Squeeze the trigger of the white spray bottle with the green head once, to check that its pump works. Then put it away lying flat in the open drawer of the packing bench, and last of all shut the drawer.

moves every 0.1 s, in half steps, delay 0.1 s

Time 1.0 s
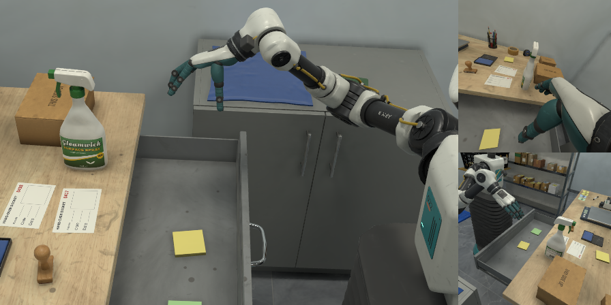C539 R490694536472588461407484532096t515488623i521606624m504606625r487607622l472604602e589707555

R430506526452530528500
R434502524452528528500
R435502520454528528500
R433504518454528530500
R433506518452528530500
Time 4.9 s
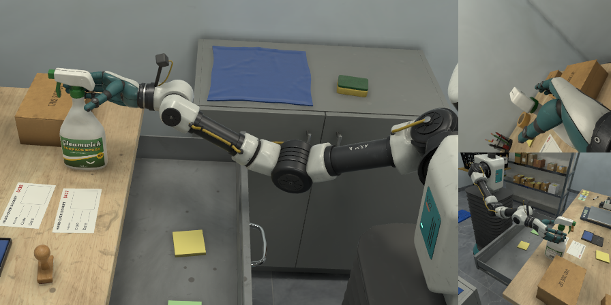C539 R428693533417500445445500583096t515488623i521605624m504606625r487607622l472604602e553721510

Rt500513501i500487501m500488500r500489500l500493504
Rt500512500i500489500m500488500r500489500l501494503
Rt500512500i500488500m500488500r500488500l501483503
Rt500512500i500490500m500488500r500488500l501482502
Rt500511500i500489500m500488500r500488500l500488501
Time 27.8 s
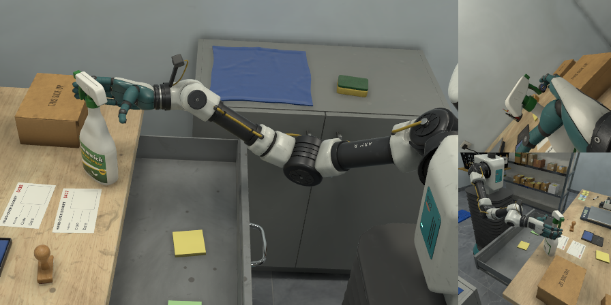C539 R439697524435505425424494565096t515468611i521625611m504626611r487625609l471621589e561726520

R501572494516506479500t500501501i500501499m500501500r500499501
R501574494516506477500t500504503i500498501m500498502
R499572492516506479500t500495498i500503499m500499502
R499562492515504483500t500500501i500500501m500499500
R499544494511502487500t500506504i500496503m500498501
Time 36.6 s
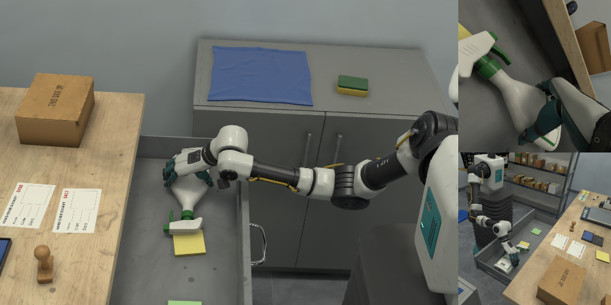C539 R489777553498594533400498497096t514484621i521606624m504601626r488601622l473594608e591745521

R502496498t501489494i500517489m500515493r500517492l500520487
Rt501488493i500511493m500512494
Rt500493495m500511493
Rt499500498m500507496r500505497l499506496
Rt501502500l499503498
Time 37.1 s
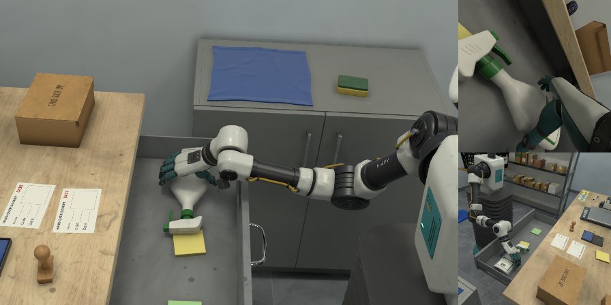C539 R489777552498594533400498497096t514473615i521619616m504616619r487618615l473613595e591745521

Rm500502499
Rl500501499
R502494498
R502482498
R504462498502502502500
R516426497508504505500
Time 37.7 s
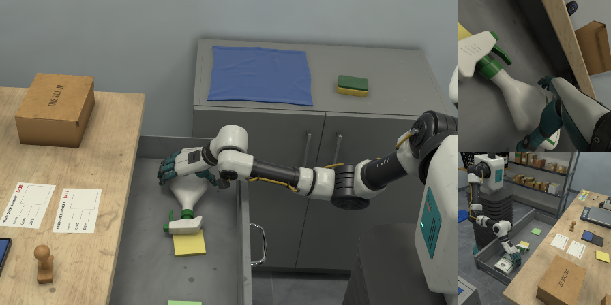C539 R489775552498594533400498497096t515475615i521619616m504619617r487619614l472616593e591745522

R529398491515506511500
R543386488520508516500
R553392485524512518500
R569406486526514522500
R581430485526514526500
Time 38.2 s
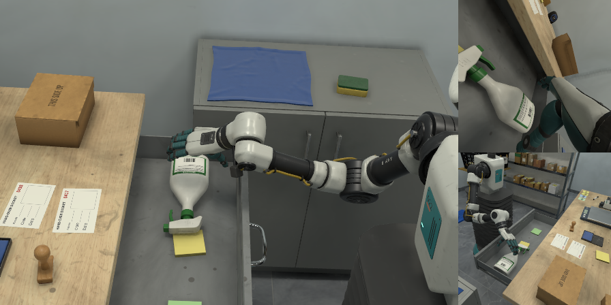C539 R498751551489587548401486504096t515474615i521619616m504619617r487619614l472617593e601745527

R597460485525512530500
R603486483523512532500
R607514479523508532500
R604532477521506532500
R604546477517500531500
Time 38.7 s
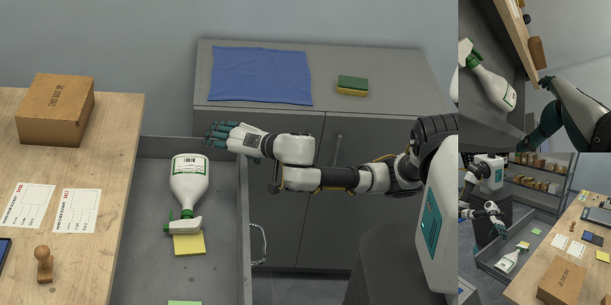C539 R522745547473570566409459507096t515474615i521619616m504619617r487620614l472617593e636741531

R603550479513496529500
R597558483508488523500
R589564488506480520500
R572574496501474514500
R549594504497466508500
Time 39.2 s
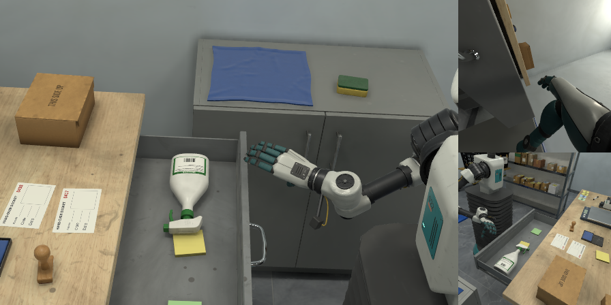C539 R545758544452556568421439495096t515474615i521619616m504619617r487620614l472617593e657718543

R521602510494464503500
R495594512494466497500
R471568511493472495500
R455544508496478496500
R444522505496484498500
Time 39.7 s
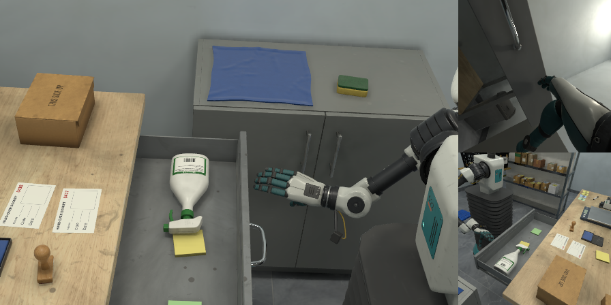C539 R545779545435558549426437477096t515474615i521619616m504619617r487619614l472617593e652717547

R436506502494486501500
R420502501494490501500
R402504501494490501500i503503499
R390506500494492501500
R381504498494494501500i504504499
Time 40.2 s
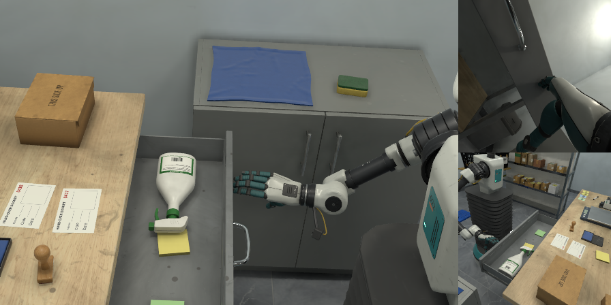C539 R527782545428557539431433472096t515474615i518617617m504619617r487620614l472617593e640727545

R375500497492498503500i505503499
R375496497492502505500
R375496497493506507500i506503499
R375498493493508509500
R375500489493510509500i503504498
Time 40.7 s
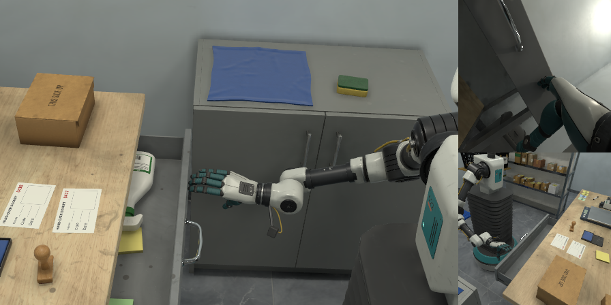C539 R497782545425555536435427477096t515474615i522617617m504619617r487620614l472617593e618741535

R374502485493512509500i502505497
R378502481493516509500i501505497
R382504478493516507500
R390502478492516503500i501505498
R406496482492514497500i502505498
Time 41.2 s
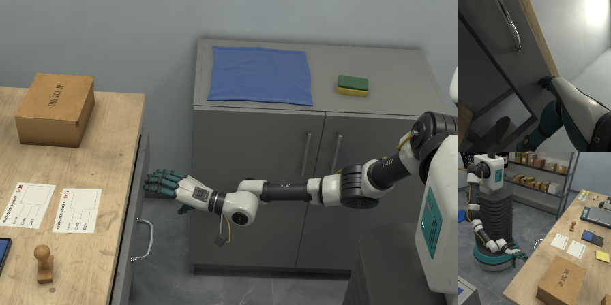C539 R467784542425552541440421489096t515474615i521618616m504619617r487619614l472617593e587745519

R428492484493512495500
R457490490
R479490494500504496500
Ri499497501
R496494498i499496502
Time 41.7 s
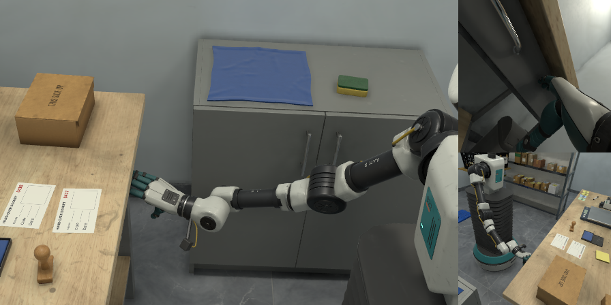C539 R455784540429555543437422497096t515474615i523622614m504619617r487620614l472617593e575741514

hold
Ri499498501
R500496500i499498501
R510496501i500497501
R526494502i500498501
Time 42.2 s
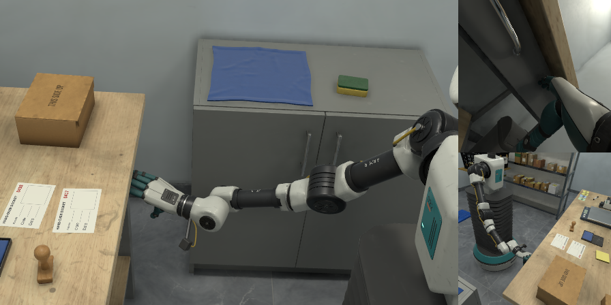C539 R455783540429556544437422497096t515474615i521618616m504619617r487620614l472617593e576741514

R554492503
R579488505i500501500
R593488502
R588486496
R568488496
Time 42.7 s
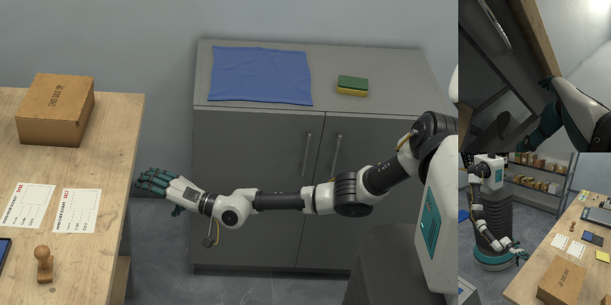C539 R473782541430556543436423497096t515474615i521619616m504619617r487620614l472617593e597748519

R546490498
R524492498
hold
hold
hold
hold
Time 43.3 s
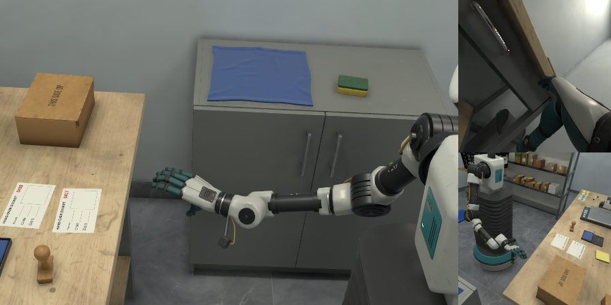C539 R479781541430556544437423497096t515474615i521619616m504619617r487620614l472617593e604749520

hold
R502494500
hold
hold
hold
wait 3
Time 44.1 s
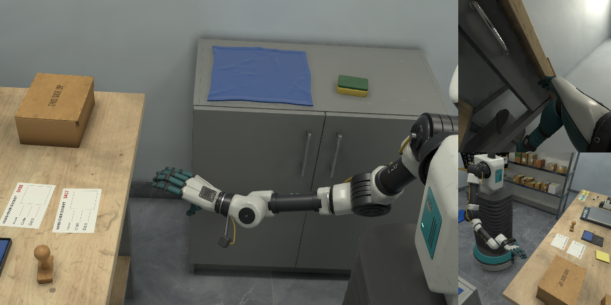C539 R479781541430556544437423497096t515474615i521619616m504619617r487620614l472617593e604749520

hold
hold
hold
